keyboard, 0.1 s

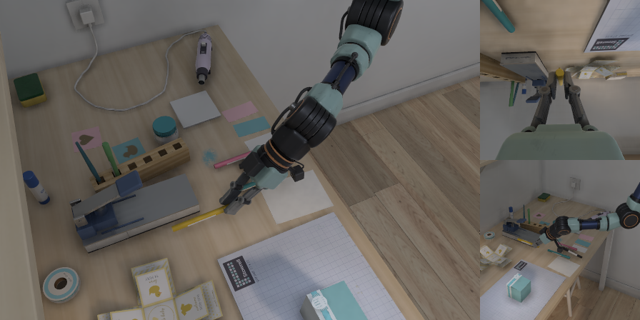R -23 726 458, -63 73 -28, 41 0 -91, 13. Base. Camera 816, 0 79 62, 100 0 0

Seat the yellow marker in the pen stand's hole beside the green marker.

> a4 r9 w2 x13
